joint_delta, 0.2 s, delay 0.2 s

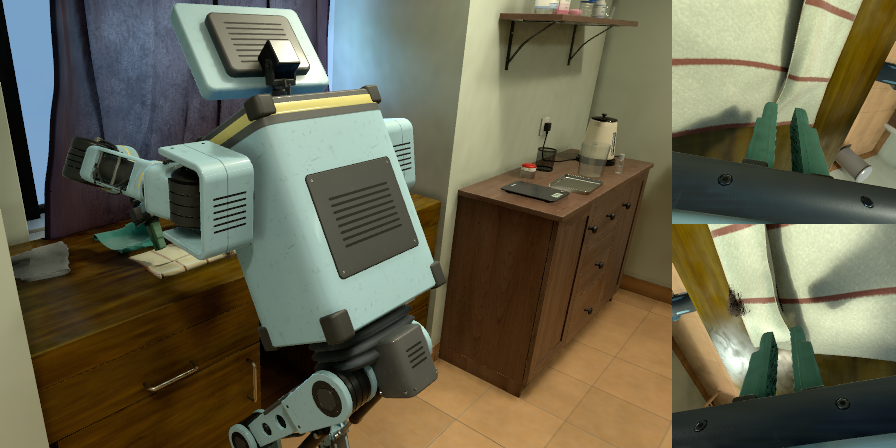R joints 110 12 -92 62 107 -102 -39, 510 -81 817, -51 0 -86, 86 0 -51, 14. L joints 123 13 -116 65 127 -90 -46, 511 107 817, -51 0 -86, -86 -1 51, 14. Torso joints 365. Base. Camera -731 745 1399, 63 -69 -36, -73 -69 4

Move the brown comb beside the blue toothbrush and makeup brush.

R537587500768415602667500 L599574478761408665658500 T501 B500500500
